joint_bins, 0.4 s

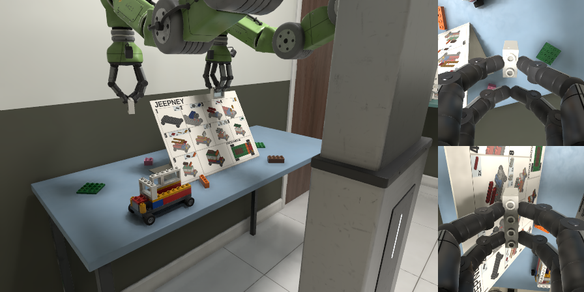R joints -2 -16 69 62 58 -146 -125, 499 -186 296, 6 0 -100, -99 -8 -6, 10, tips 19 -12 146, 18 13 146, -18 13 146, -18 -12 146. L joints -4 -16 74 56 60 -148 -46, 492 169 296, 0 0 -100, 34 94 0, 11, tips 18 12 147, 18 -15 146, -18 -7 144, -18 7 144. Torso joints 847. Base. Camera -265 538 413, 69 -66 -31, -69 -72 0

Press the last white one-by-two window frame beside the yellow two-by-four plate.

119 108 119 148 116 144 127 0 128 128 128 128 128 128 128 128 128 128 128 128 125 105 113 163 125 132 76 0 128 128 128 128 128 128 128 128 128 128 128 128 128 128 128 128
